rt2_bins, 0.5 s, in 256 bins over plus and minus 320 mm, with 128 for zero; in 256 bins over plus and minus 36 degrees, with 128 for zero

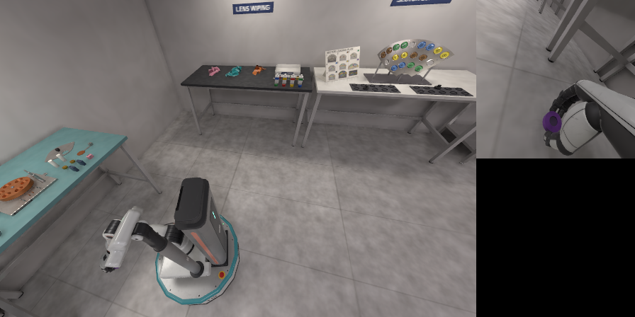R 743 25 60, 0 0 -100, 76 66 0, 42, tips 21 34 176, 34 99 178, 8 97 178, -14 61 79, -31 59 72. Base. Camera -382 346 1618, 1 -68 -73, -100 5 -6

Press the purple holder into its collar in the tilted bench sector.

0 128 128 128 128 128 128 203 128 128 128 128 128 128 128 128 128 128 128 128 128 128 128 92 107 107
